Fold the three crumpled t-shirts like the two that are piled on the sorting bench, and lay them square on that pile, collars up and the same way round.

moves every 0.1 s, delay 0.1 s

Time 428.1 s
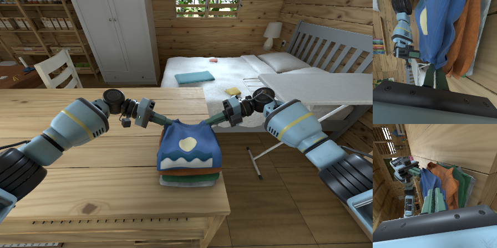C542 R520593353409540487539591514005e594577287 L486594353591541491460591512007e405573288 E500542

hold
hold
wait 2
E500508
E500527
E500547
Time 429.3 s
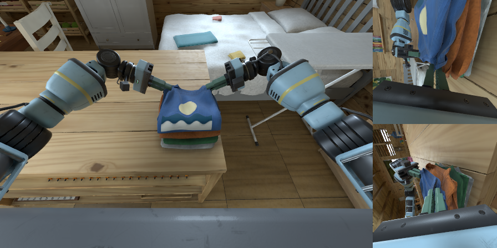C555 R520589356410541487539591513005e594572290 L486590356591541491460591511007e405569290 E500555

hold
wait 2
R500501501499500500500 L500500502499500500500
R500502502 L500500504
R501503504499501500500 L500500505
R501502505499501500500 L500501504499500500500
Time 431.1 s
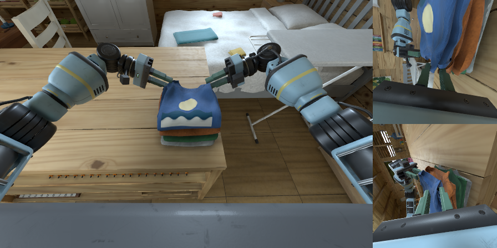C555 R520589358410540487539591511024e591571292 L486589359591541490460591510024e408567292 E500555

hold
hold
hold
hold
R508499502 L492499501
R516497504 L484498502
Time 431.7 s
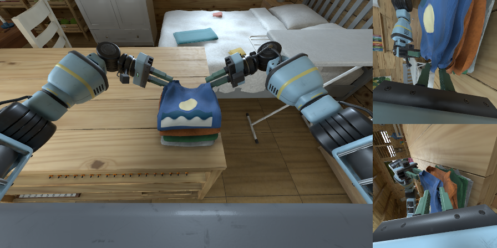C555 R521589359410540487539591511024e592570292 L485588359591541490460591510024e407567292 E500555

R521494504 L480495503
R520492502 L480493504
R519491501 L480490502
R518489501 L481488499
R516487499 L483485497
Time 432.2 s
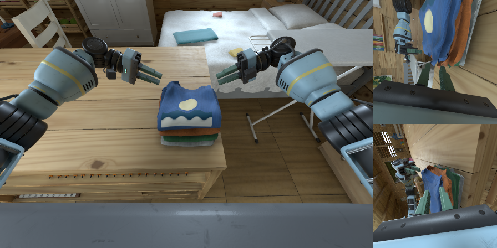C555 R532584360409540487539591511024e595567291 L475584360591541490460591510024e403565291 E500555

R513485497 L487483496e487490497
R511482495 L489481495
R509481493 L492482493
R506480492 L494481491
R505480491 L496481490
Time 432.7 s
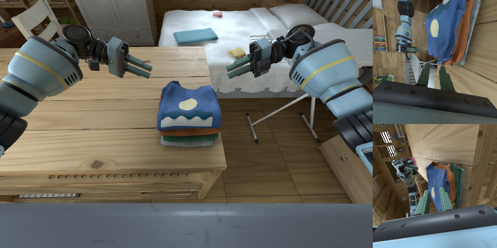C555 R537575357410541487539591511024e601564289 L469574356591541490460591510024e396561289 E500555

R504481491 L498481490
R503485491 L500483492
R501491494 L501489495
R501497498
hold
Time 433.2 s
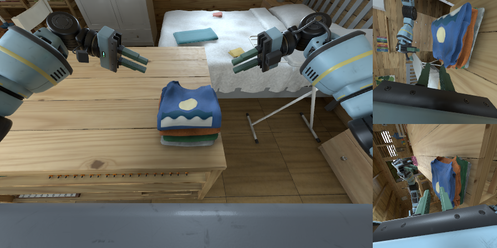C555 R539568354410541487539591511024e605563288 L469567353591541490460591510024e393559287 E500555

hold
hold
B500501500
B500502500
L499500500 B500504500
B500505500
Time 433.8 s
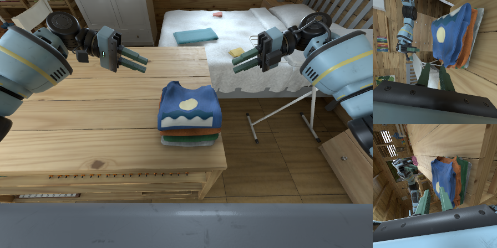C555 R539568354409540487539591511024e605563288 L469567353591541490460591510024e393559287 E500555

B500507500
B500508500
B500509500
B500511500
B500513500
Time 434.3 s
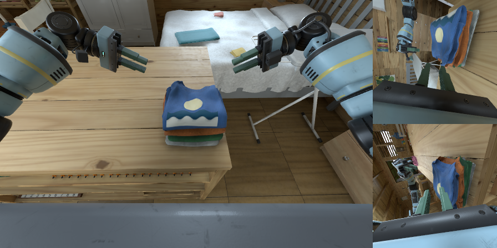C555 R539568354409540487539591511024e605563288 L469567353591541490460591510024e393559287 E500555

B500514500
B500515500
B500516500
B500518499
B500519499
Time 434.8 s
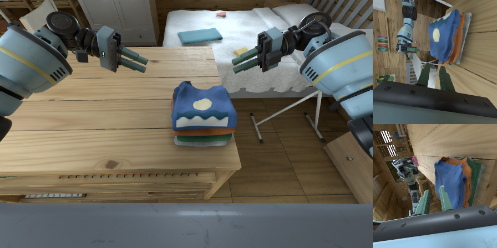C555 R539568354409540487539591511024e605563288 L469567353591541490460591510024e393559287 E500555

B500521500
B500522500
B500523500
B500524500
B500526500
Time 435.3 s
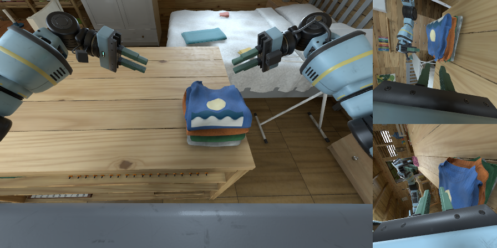C555 R539568354409540487539591511024e605563288 L469567353591541490460591510024e393559287 E500555

B500527500
B500528499
B500529499
B500530500
B500531500
